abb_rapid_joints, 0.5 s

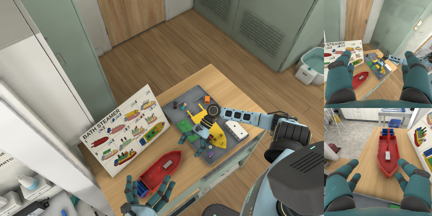R joints -12 41 -3 91 102 -67 -1, 402 -234 107, 23 83 -51, 96 -28 -1, 84, tips 19 -50 131, 19 50 131, -19 50 131, -19 -50 131. L joints 22 50 -9 131 -73 54 -97, 415 73 493, 25 -95 -18, -87 -30 38, 112, tips 19 66 131, 19 -66 131, -19 -66 131, -19 66 131. Torso joints 850. Base. Camera 254 215 1241, 28 -45 -85, -89 -45 -6
T_ROB_R: MoveAbsJ [-11.5,41.1,-3.4,91.0,102.3,-67.1,-1.4], vmax, fine, tool0;
T_ROB_R: g_MoveTo 83.8;
T_ROB_R: Set_thumb [18.6,-49.8,131.1];
T_ROB_R: Set_index [18.6,50.2,131.3];
T_ROB_R: Set_middle [-18.6,49.6,131.4];
T_ROB_R: Set_ring [-18.6,-50.0,130.7];
T_ROB_L: MoveAbsJ [21.8,50.0,-8.5,131.1,-73.0,54.3,-97.0], vmax, fine, tool0;
T_ROB_L: g_MoveTo 111.7;
T_ROB_L: Set_thumb [18.6,66.1,131.0];
T_ROB_L: Set_index [18.6,-66.2,131.0];
T_ROB_L: Set_middle [-18.6,-66.2,131.0];
T_ROB_L: Set_ring [-18.6,66.2,131.0];
Set_torso [849.7];
Set_base [0.0,0.0,0.0];

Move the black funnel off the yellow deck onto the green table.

T_ROB_R: MoveAbsJ [-17.6,45.1,8.0,75.5,114.4,-83.4,-20.7], vmax, fine, tool0;
T_ROB_R: g_MoveTo 84.0;
T_ROB_R: Set_thumb [18.5,-50.0,131.0];
T_ROB_R: Set_index [18.6,50.5,131.2];
T_ROB_R: Set_middle [-18.6,49.2,131.6];
T_ROB_L: MoveAbsJ [21.9,50.0,-8.6,131.0,-73.1,54.3,-97.0], vmax, fine, tool0;
Set_base [-0.1,0.2,0.0];
